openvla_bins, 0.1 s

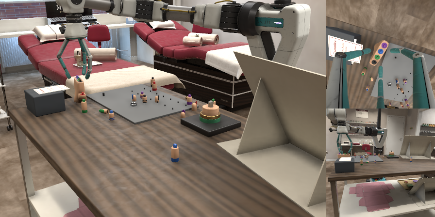R -329 -133 1364, 2 94 33, 93 -14 35, 69, tips 0 -41 199, 35 21 199, -35 20 199. Base. Camera 1285, -2 -94 -33

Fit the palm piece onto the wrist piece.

128 133 130 128 128 128 87 128 128 128 128 128 128 128 128 128 128 128 128
